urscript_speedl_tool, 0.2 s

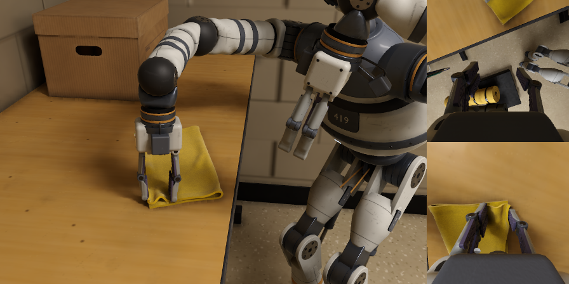R -107 467 694, -4 100 -5, -98 -5 -20, 42. L 146 304 611, -23 97 12, 46 0 89, 75. Camera 494, 0 46 89, 100 0 0

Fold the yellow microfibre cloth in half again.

speedl(in_tool([0.000, -0.006, -0.004, -0.19, -0.01, -0.01]), a=5) # right
rq_move(166) # right
speedl(in_tool([0.000, 0.000, 0.000, 0.00, 0.00, 0.00]), a=5) # left
rq_move(95) # left
